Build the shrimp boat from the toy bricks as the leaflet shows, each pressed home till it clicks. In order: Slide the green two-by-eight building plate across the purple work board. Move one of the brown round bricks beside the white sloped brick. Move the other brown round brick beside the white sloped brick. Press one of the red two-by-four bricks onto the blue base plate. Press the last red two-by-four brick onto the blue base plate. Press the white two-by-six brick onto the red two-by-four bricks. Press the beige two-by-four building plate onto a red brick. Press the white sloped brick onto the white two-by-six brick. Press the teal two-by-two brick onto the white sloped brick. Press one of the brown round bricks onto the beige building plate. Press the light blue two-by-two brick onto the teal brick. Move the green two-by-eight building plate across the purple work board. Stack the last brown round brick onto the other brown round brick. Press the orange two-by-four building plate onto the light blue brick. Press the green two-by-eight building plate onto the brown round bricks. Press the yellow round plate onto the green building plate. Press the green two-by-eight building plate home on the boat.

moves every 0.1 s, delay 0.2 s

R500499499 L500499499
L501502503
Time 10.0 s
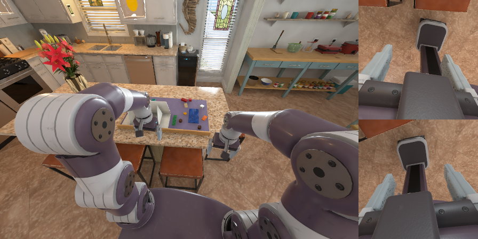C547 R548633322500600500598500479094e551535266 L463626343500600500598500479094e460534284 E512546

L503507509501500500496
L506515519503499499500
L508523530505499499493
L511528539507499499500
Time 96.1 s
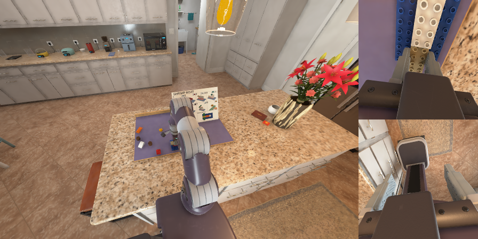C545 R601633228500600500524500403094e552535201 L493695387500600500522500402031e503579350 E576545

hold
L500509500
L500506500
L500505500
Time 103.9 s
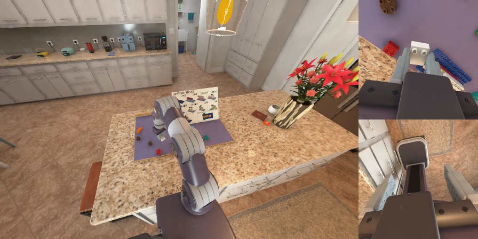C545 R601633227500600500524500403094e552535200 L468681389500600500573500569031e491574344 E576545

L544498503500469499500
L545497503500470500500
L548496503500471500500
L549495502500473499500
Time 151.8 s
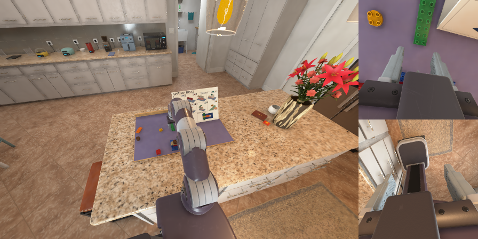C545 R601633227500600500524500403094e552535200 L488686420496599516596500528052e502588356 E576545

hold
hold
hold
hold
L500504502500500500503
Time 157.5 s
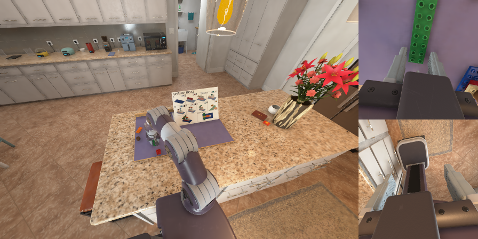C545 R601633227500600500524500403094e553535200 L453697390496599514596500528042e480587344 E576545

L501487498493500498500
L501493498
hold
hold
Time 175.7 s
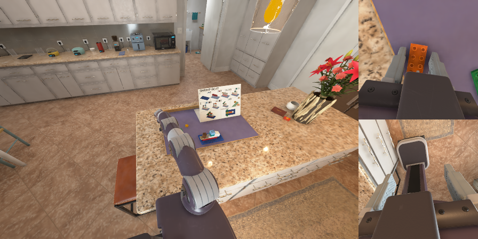C545 R601633227500600500524500403094e552535200 L471701438512591539596500472045e488617358 E576545

L501499498
L500497498
L500490499
L501482498500502500500
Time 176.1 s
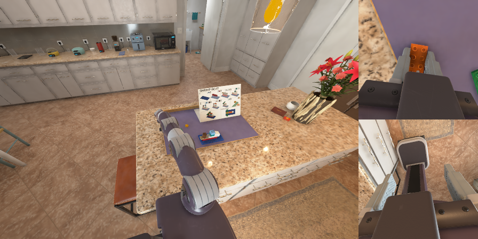C545 R601633227500600500524500403094e552535200 L471701438511591539596500472031e488617358 E576545

L505469497500505500500
L510458495500508500500
L519452492499511500500
L528456488499513500500
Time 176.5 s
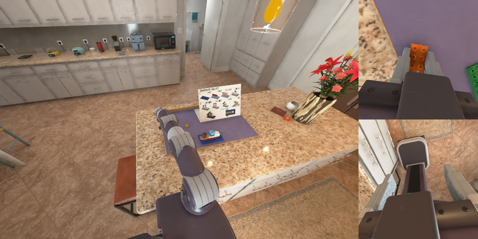C545 R601633227500600500524500403094e552535200 L472696438512591539595500470031e488610357 E576545

L539467485499514500500
L548480482499516499500
L551490479499517499500
L552494477499517500500
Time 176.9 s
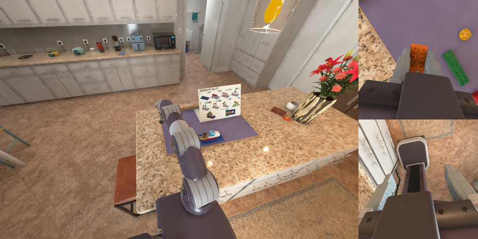C545 R601633227500600500524500403094e553535200 L483676434518591537588501453031e493591355 E576545

L553495478500517500500
L555494479500517499500
L556494480499517499500
L557495479499518500500
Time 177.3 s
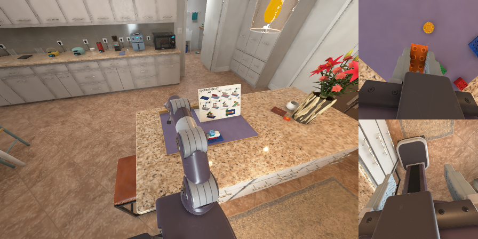C545 R601633227500600500524500403094e552535200 L502674426525591532576501436031e502581351 E576545

L555496479499518500500
L553495479499517499500
L553495479500516499500
L555494480500516499500
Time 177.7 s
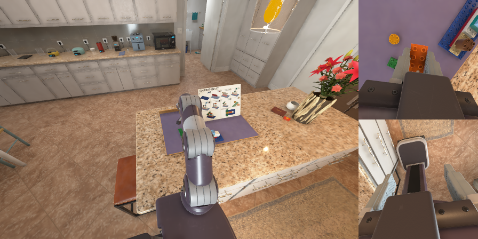C545 R601633227500600500524500403094e552535200 L527672417533592523556501417031e512576349 E576545

L555495480500515500500
L554497479499514500500
L549500481500512499500
L541502485500509499500
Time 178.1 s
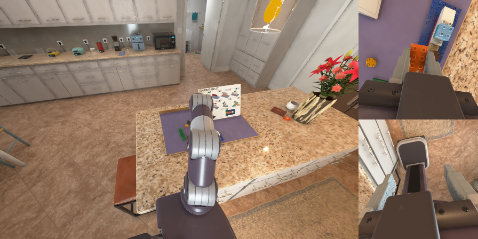C545 R601633227500600500524500403094e552535200 L550670409537592515536501407031e523573346 E576545

L528505489500505499500
L515506493
L506506497500501500500
L501505498
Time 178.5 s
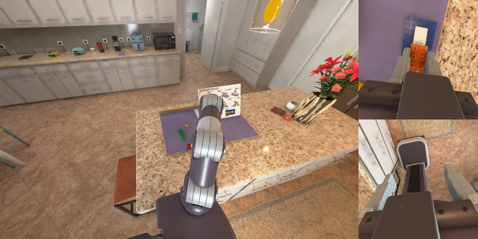C545 R601633228500600500524500403094e552535200 L567671403539592510524500403031e531574345 E576545

L499503499
hold
hold
hold
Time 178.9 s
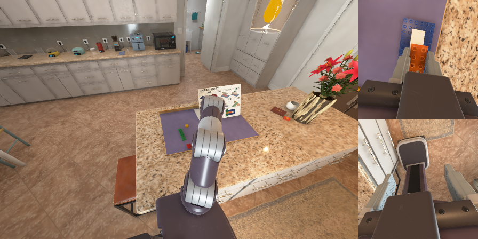C545 R601633228500600500524500403094e552535200 L568674402539592509523500403031e533575346 E576545

hold
hold
L499499498
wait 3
L500505501500500499500
L501511503
L501512502
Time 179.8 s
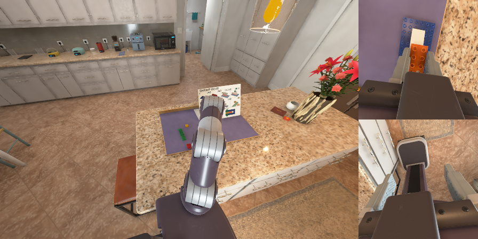C545 R601633228500600500524500403094e552535200 L568674402539592509523500403031e533575346 E576545

L501509500
L501504499
L501501499
L500500500
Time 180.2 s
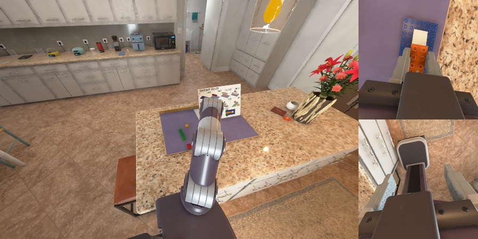C545 R601633227500600500524500403094e552535200 L569678403540591509523500403031e533579348 E576545

L498500501
L497500500
L496500499
L497500497
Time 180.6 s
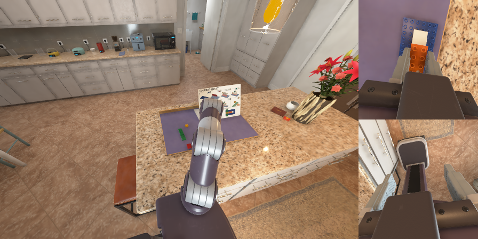C545 R601633228500600500524500403094e552535200 L569679403540591509523500403031e533580348 E576545

L499500496
L501500496
L503500496
L503500498
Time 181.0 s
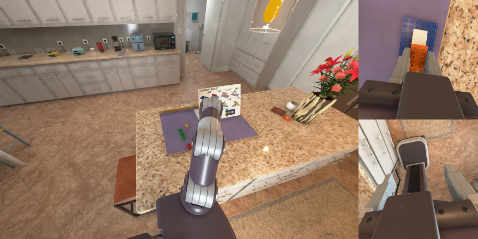C545 R601633228500600500524500403094e552535200 L568679403540591510523500403031e533579348 E576545

L502500501
L500501501
L499503500
L499506500
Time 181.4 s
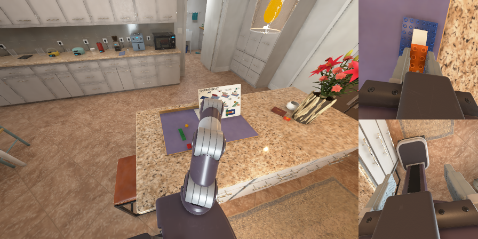C545 R601633228500600500524500403094e552535200 L569679403539591509523500403031e534580348 E576545

L499509499
L500509499
hold
L500506499
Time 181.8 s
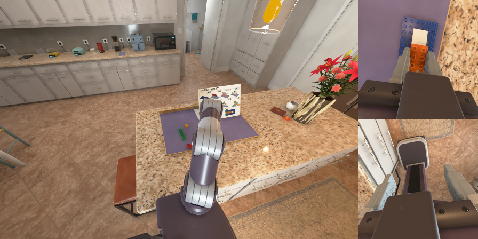C545 R601633228500600500524500403094e552535201 L569680404540591509523500403031e533581349 E576545

L499504499
hold
hold
hold
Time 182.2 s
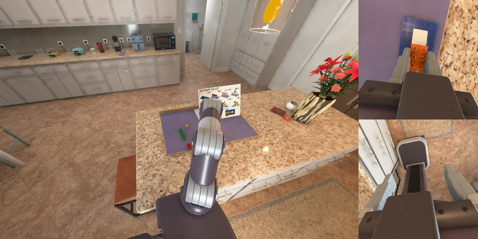C545 R601633228500600500524500403094e552535201 L569680404540591509523500403031e533581349 E576545

L499499500500500500500
hold
hold
hold
L499499499500500500500
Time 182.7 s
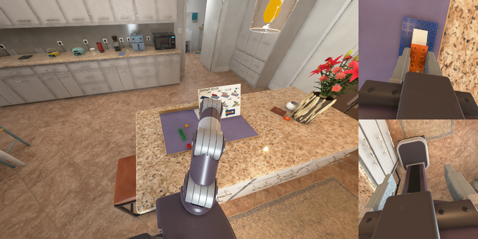C545 R601633228500600500524500403094e552535200 L569680403540591509523500403031e533580348 E576545

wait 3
L499499499500500500515
L500499499500500500506
hold
hold
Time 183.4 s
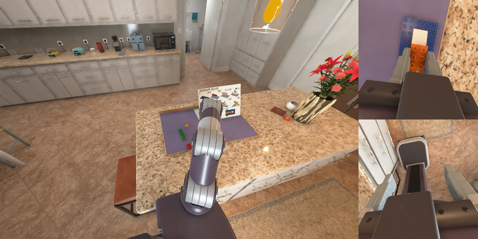C545 R601633228500600500524500403094e552535200 L569680403540591509523499403032e533580348 E576545

L499498498
L499494498501500501500
L499489499
L493482500500495502504
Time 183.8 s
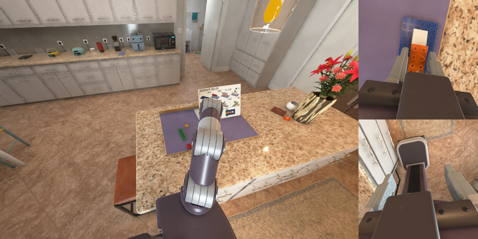C545 R601633227500600500524500403094e552535200 L569680403540591509523499403037e533580348 E576545

L482476501499487503500
L469479502498480505500
L459488503497475506500
L455497503496471506500
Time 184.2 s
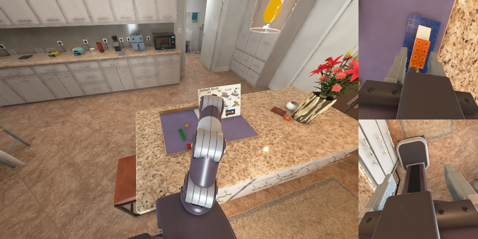C545 R601633227500600500524500403094e552535200 L564672404536592514535500406041e532574345 E576545

L456501503495469506504
L457503502494468507500
L458502502494468506500
L459502501493468505500
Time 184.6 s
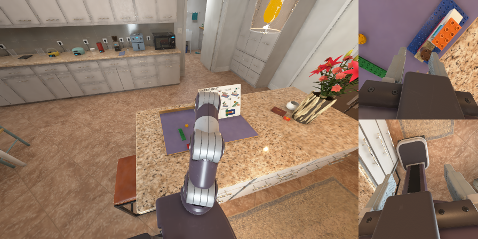C545 R601633228500600500524500403094e552535200 L546671406521596519570499429045e527569344 E576545

L459502500492468505505
L459503502492468504500
L458503503492468503500
L459507502492469502500
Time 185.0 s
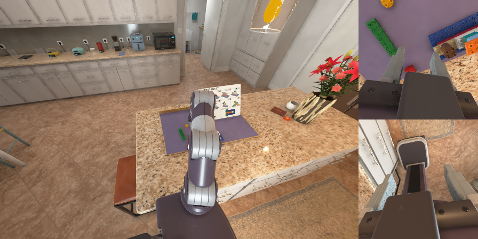C545 R601633228500600500524500403094e552535200 L531672406507598516593499462050e522569345 E576545

L461513500493470501500
L468520499494474500500
L479525499495479499505
L488525499496486500500
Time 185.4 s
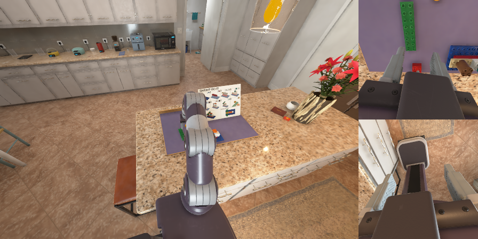C545 R601633227500600500524500403094e552535200 L512677408500600505599499512050e516574350 E576545

L494520498498493500500
L498513498500498500497
L499508499
L500504500
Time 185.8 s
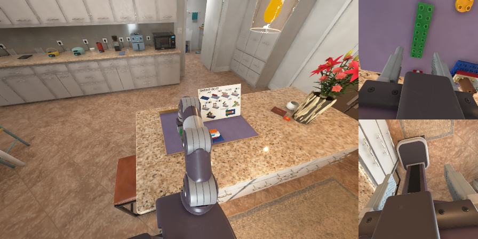C545 R601633227500600500524500403094e552535200 L508685408500600499596500529055e512583355 E576545

hold
L500499499
hold
hold
hold
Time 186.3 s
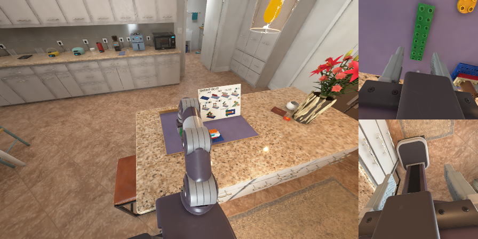C545 R601633227500600500524500403094e552535200 L507688408500600500596500529052e512585356 E576545

hold
hold
L501499499
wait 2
L500500500500500500503
L500505502
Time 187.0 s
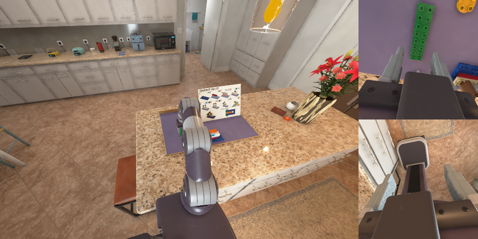C545 R601633227500600500524500403094e552535200 L508688408500600500596500529052e512585356 E576545

L499512505500500500491
L498520508
L498525509
L499523505
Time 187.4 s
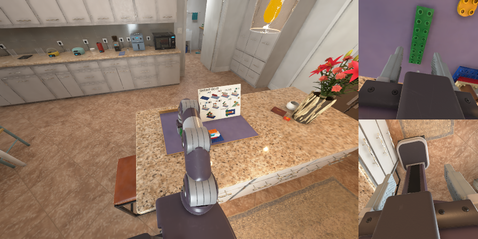C545 R601633227500600500524500403094e552535200 L508691409500600500596500529055e512588357 E576545

L500517501
L500509499
L500503498501500500460
L499500499501500500460
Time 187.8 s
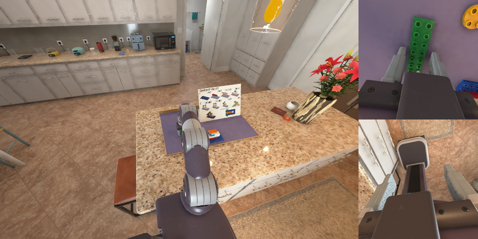C545 R601633227500600500524500403094e552535200 L507701412500600499596500529046e511597360 E576545

L500499499501500500490
L500499499500500500490
L500497499500500500490
L500491498
